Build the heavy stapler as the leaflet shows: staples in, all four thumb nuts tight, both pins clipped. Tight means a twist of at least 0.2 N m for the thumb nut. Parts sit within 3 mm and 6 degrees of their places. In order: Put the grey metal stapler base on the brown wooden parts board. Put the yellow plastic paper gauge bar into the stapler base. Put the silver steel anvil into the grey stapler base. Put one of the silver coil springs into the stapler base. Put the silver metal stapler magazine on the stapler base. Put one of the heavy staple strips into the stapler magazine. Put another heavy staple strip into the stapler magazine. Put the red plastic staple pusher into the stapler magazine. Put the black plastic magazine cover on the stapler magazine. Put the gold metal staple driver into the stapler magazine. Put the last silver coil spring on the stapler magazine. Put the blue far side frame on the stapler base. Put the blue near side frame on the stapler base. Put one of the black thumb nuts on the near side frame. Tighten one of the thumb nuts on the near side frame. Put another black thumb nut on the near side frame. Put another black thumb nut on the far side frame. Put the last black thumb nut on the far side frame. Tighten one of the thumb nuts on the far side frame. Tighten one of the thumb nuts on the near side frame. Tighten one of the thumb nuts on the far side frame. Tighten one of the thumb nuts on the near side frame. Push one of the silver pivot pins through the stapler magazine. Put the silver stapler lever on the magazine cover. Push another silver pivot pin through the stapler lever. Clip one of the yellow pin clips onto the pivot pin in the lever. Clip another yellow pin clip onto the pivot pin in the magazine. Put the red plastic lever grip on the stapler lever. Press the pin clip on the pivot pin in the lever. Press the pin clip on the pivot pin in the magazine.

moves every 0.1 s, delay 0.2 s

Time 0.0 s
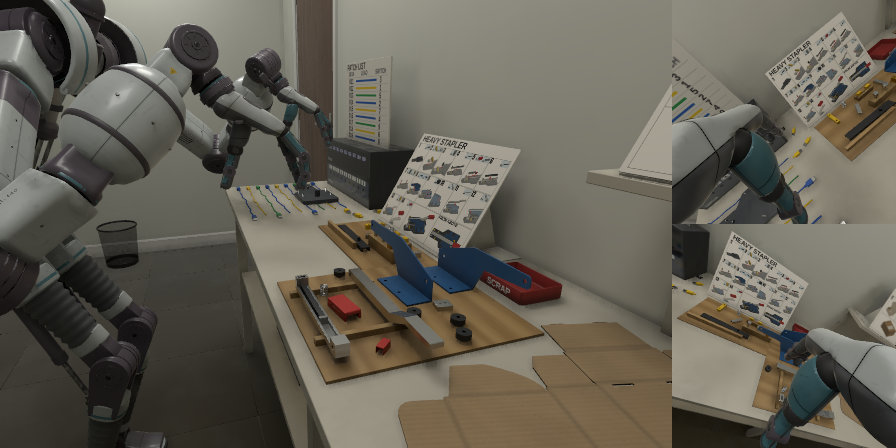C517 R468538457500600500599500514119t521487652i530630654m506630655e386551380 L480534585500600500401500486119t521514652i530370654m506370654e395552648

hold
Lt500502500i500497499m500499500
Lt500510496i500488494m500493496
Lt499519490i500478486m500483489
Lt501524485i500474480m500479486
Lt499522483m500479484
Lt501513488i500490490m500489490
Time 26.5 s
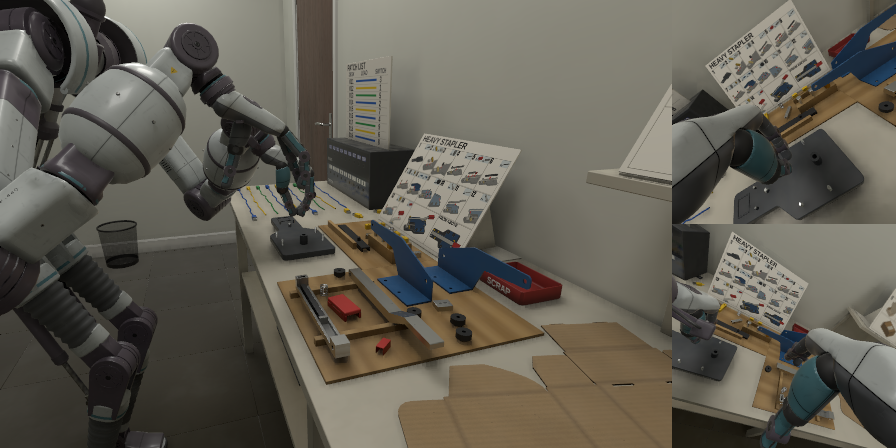C517 R468538457500600500599500514119t521487652i530630654m506630655e386551380 L478569516500600499405500468000t521449653i530429655m506432655e399580586

Lt501485495i499509496m500504497
Lt503476491i499515493m501507496
Lt504469487i499519491m501509495
Lt505466483i499523489m501510495
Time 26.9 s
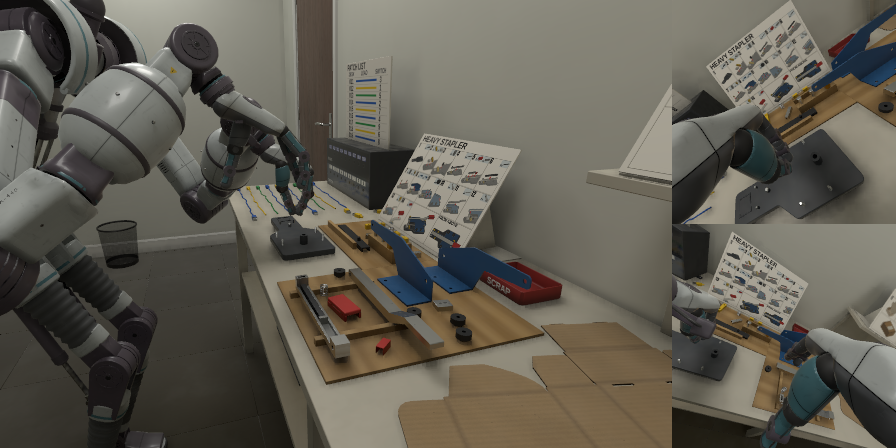C517 R468538457500600500599500514119t521487652i530630654m506630655e386551380 L478569516500600500405500468000t521448653i530434655m506436654e398581584

L501503500t504471486i498520491m501508496
Lt504476489i497517492m501507496
Lm501507497
Lt505475488m500507496
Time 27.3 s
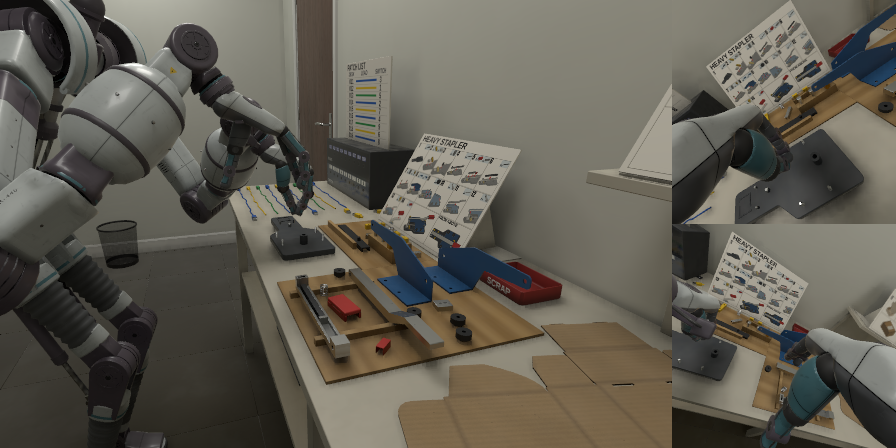C517 R468538457500600500599500514119t521487652i530630654m506630655e386551380 L478569516500600500405500468000t520444652i530434654m506438653e398581584

Lt504474488i499519491
Lt504475488i499518492
Lt504475488i498519491
hold
Lt505474487m501507496
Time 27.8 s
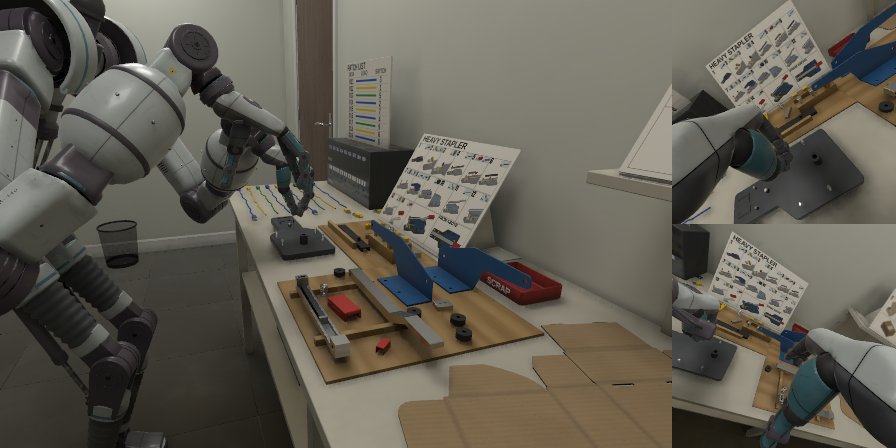C517 R468538457500600500599500514119t521487652i530630654m506630655e386551380 L478569516500600500405500468000t521443652i531434654m506438653e398581584

Lt506471486i502522490m501509496
Lt507469485i504523490
Lt506469484i501524489m501509495
Lt504477489i497518492m501507496
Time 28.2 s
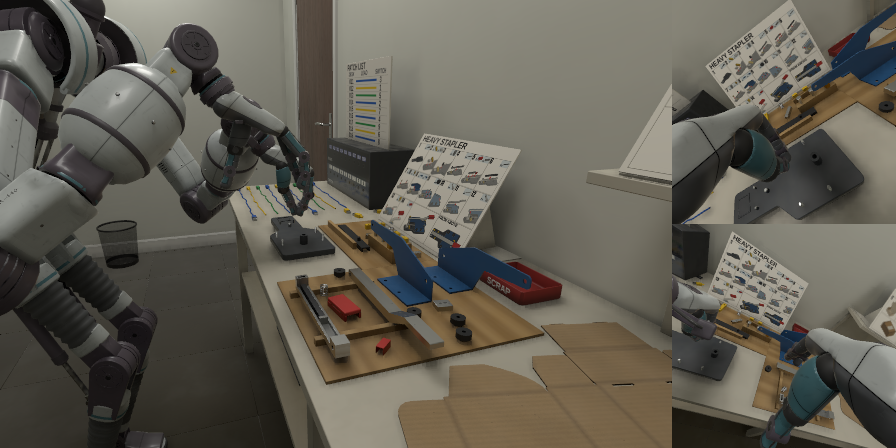C517 R468538457500600500599500514119t521487652i530630654m506630655e386551380 L478569516500600500405500468000t521443652i531434654m506438653e398581584

Lt505478490i501518492m501506496
Lt505477489i499519492m500507496
Lt505475488i499520491m500508496
Lt505474488
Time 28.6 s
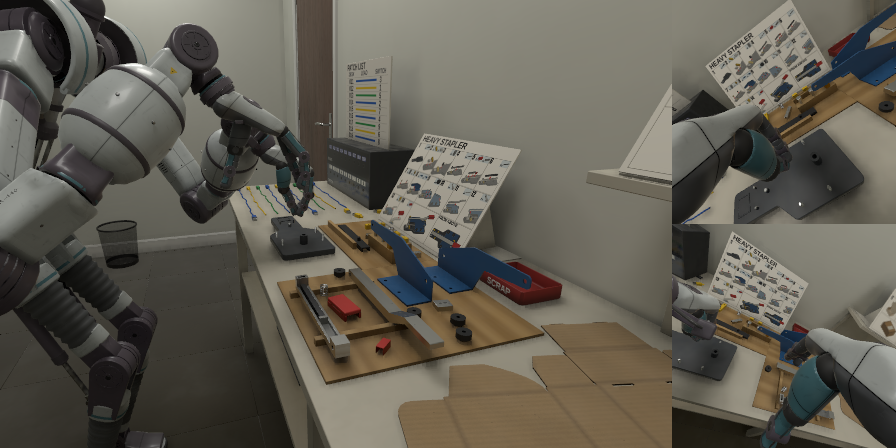C517 R468538457500600500599500514119t521487652i530630654m506630655e386551380 L478569516500600500405500468000t520443651i530433655m506438653e398581584

Lt504478490i498518492m501506497
Lt505479490i501518492
Lt505479491i501518493
Lt505478490i499518492
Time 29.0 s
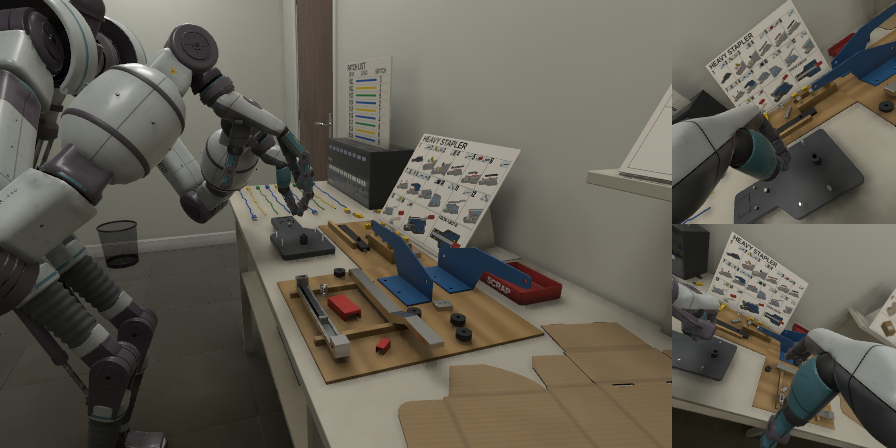C517 R468538457500600500599500514119t521487652i530630654m506630655e386551380 L478569516500600500405500468000t519443651i529433655m505438653e398581584

Lt505477490i498519492
Lt504480491i499517493
hold
Lt504482492i498515493m501505497
hold
Li498516493
Lt505476488i499520491m501507496
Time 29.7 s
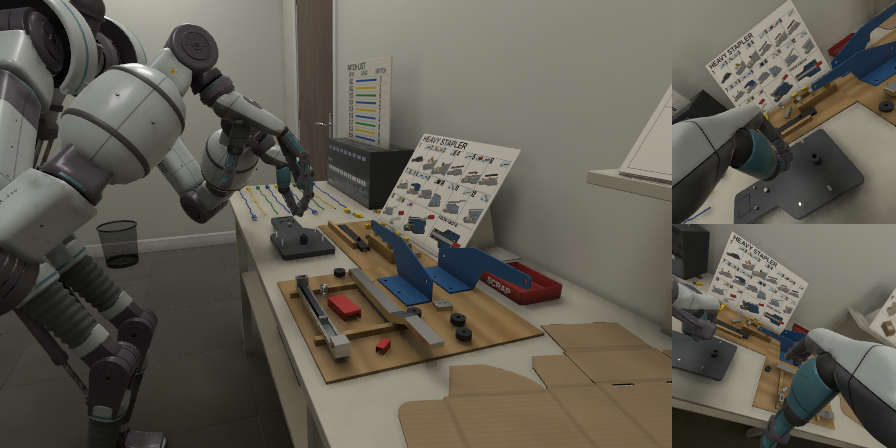C517 R468538457500600500599500514119t521487652i530630654m506630655e386551380 L478569516500600500405500468000t520442651i531433655m505438653e398581584

Lt505475488i499521491m501508496
hold
hold
Lt503479491i495516493m501506497
Lt503481491i495514493
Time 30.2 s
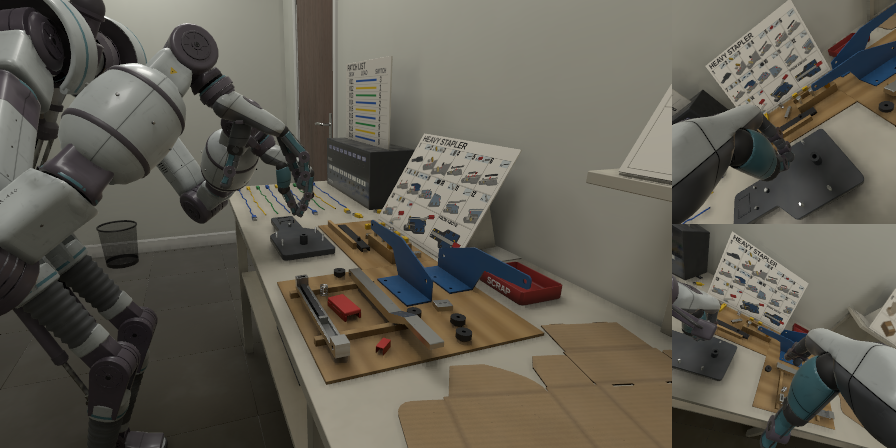C517 R468538457500600500599500514119t521487652i530630654m506630655e386551380 L478569516500600500405500468000t521441651i534435654m506439653e398581584

Lt503482492i495514494m501505497
Lt503482492
Lt504479490i497518492m501507496
hold
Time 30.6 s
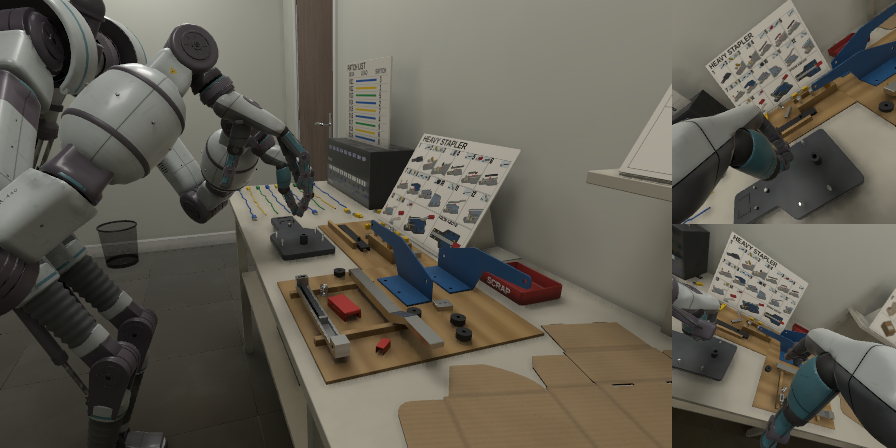C517 R468538457500600500599500514119t521487652i530630654m506630655e386551380 L478569516500600500405500468000t520442651i532433655m506438653e398581584

hold
Lt505477489i500520491
Lm500508496
Li500521491
Li500520491
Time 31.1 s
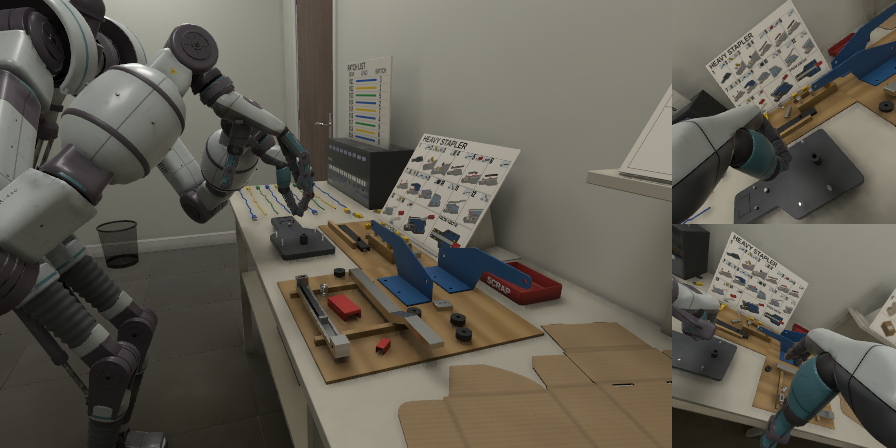C517 R468538457500600500599500514119t521487652i530630654m506630655e386551380 L478569516500600500405500468000t520442651i529433655m506438653e398581584

Lt505479491i500519492m501507497
Lt505481492i501518493m501506497
Lt504482492i498516493
Lt504485493i498515494m501505497
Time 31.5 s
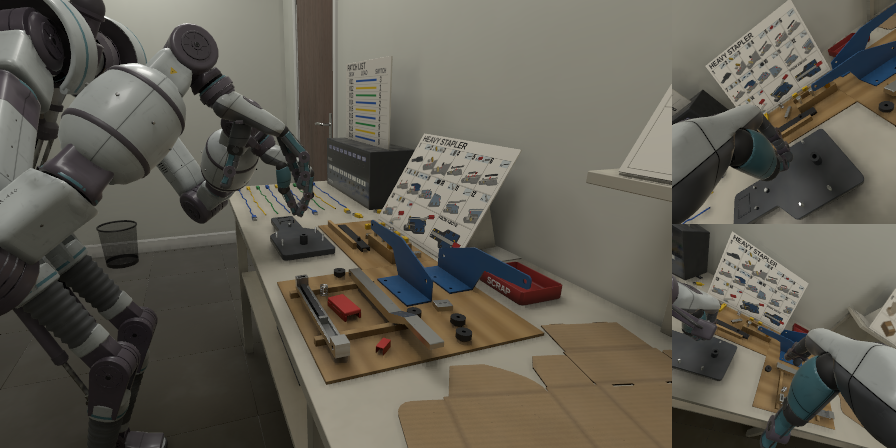C517 R468538457500600500599500514119t521487652i530630654m506630655e386551380 L478569516500600500405500468000t520441651i531433655m506438654e398581584

Lt503487494i498513494m501504497
Lt504484493i498515494m501505497
Lt505476489i499520491m501507496
Lt505471485i498524489m501510495
Lt505474487i497522490m500509495
Lt504477489i496519491m500508496
Lt504479490i497518492m500507496
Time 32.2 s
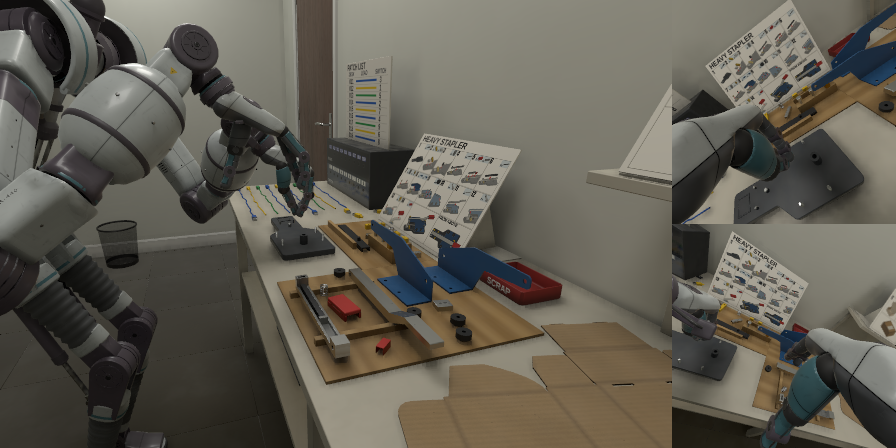C517 R468538457500600500599500514119t521487652i530630654m506630655e386551380 L478569516500600500405500468000t521441651i533434655m507438653e398581584

Lt503483492i495514493m501505497
Lt504482492i495515493
Lt504481492i496516493m501506497
Lt505477489i497520491m501508496
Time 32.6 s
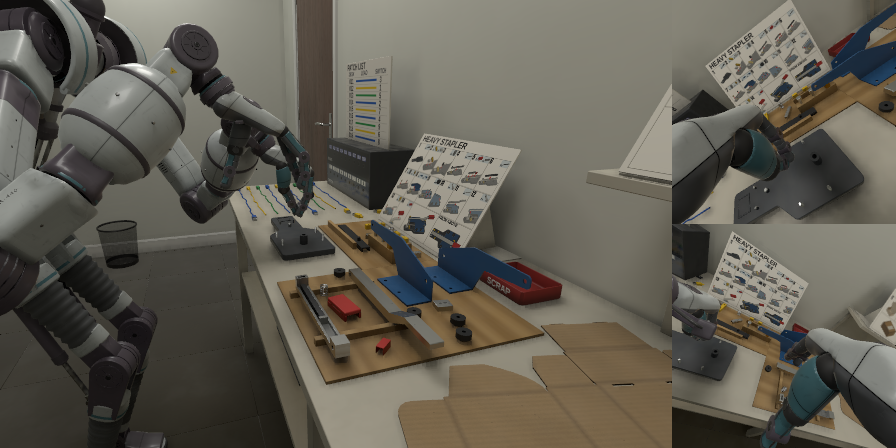C517 R468538457500600500599500514119t521487652i530630654m506630655e386551380 L478569516500600500405500468000t521440651i533435654m505439653e398581584

Lt505479490i499520491m501507496
Lt504483493i499517493m501506497
hold
Lt504484492
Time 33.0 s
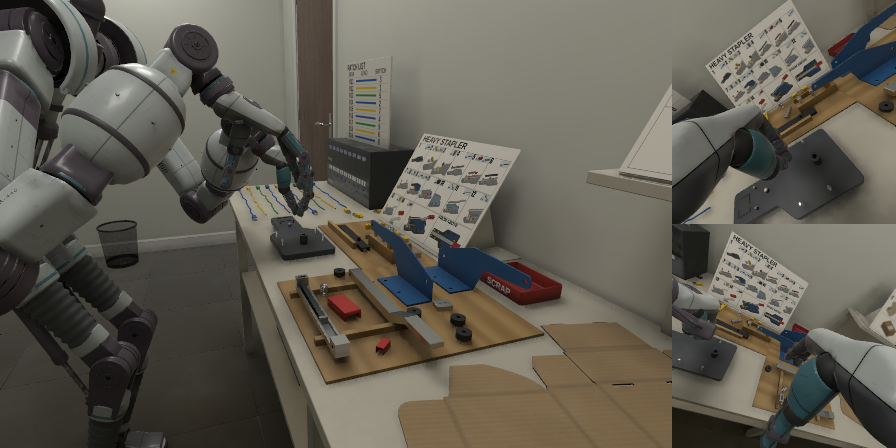C517 R468538457500600500599500514119t521487652i530630654m506630655e386551380 L478569516500600500405500468000t519440651i529432655m505438653e398581584

Lt503487494i497515494m501505497
Li497514494
Lt504482492i497517493m501507497
Lt504481491i497518492m501507496
hold
Lt504483492i498517492m501506496
Lt504481491i498519492m500507496
Lt504480490i498520491
Lt505478489i497521491m501509496
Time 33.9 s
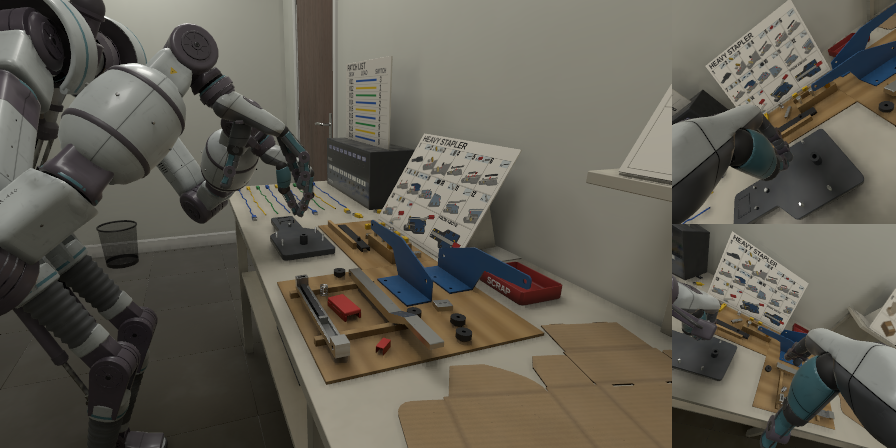C517 R468538457500600500599500514119t521487652i530630654m506630655e386551380 L478569516500600500405500468000t520440650i532433655m506438653e398581584

Lt505481491i498519491m501507496
hold
Lt504482491i498519491m501507496
Lt505480490i497519491m501507496
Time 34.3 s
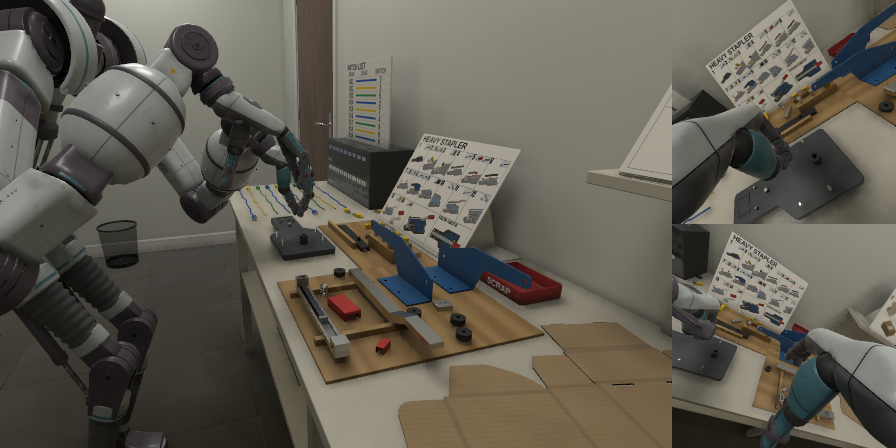C517 R468538457500600500599500514119t521487652i530630654m506630655e386551380 L478569516500600500405500468000t520439650i532433655m505438653e398581584

Lt505478489i497520491m501508496
Lt506475487i497523489m501509495
Lt505477488i495521490
Lt504481491i494516493m502507497
Lt504480490i495518492m501507496
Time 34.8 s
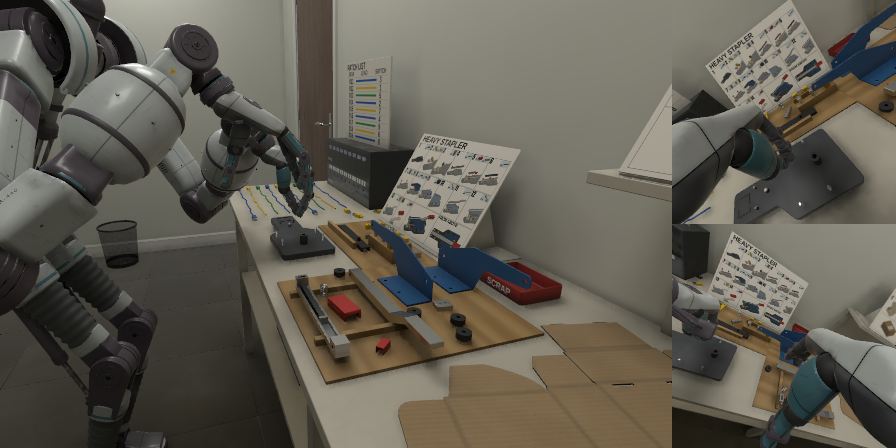C517 R468538457500600500599500514119t521487652i530630654m506630655e386551380 L478569516500600500405500468000t521438650i534435654m505438653e398581584

Lm501508496
Lt505483492i497518492m501507496
Lt505484492i498518492
hold
Lt506481491i499521491m501508496
